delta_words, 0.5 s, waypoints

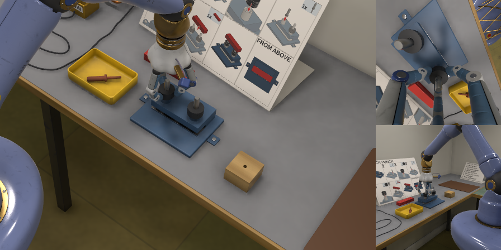R 33 1033 930, 0 100 0, -98 0 17, 29, tips 0 -23 145, 20 13 146, -19 10 145. Base. Camera 1104, 6 78 63, 100 -8 0

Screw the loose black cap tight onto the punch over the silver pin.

R right 1 up 1 cw 57 close 15t500515493i479486487m519490489 B500500500
